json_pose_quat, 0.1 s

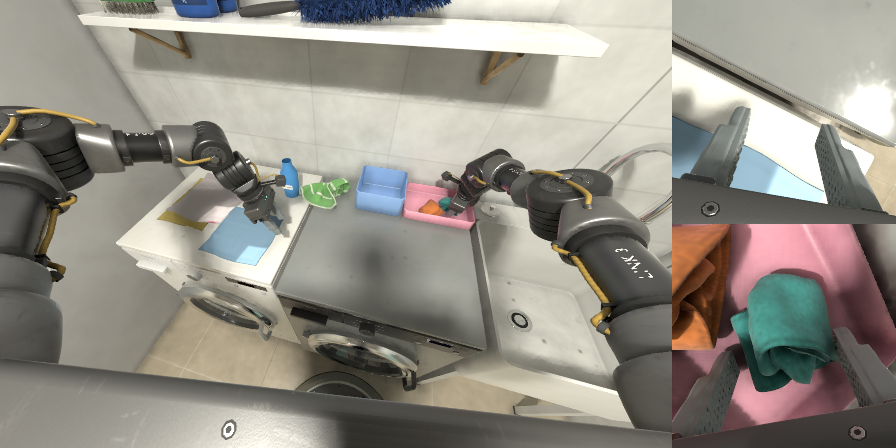R 771 -388 337, 42 -11 -90, 78 -47 42, 72. L 555 222 421, 3 -34 -94, -100 -9 0, 50. Base. Head 5 50. Camera 127 7 947, 64 6 -77, 9 -100 0
{"right": {"position": [0.771, -0.388, 0.337], "rotation": [0.159, 0.842, 0.492, 0.155], "gripper": 0.072}, "left": {"position": [0.555, 0.222, 0.421], "rotation": [0.117, 0.725, -0.666, 0.127], "gripper": 0.050}, "base": [0.000, 0.000, 0.000], "head": [0.089, 0.871]}

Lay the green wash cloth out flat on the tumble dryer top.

{"right": {"position": [0.769, -0.387, 0.338], "rotation": [0.158, 0.842, 0.492, 0.155]}}
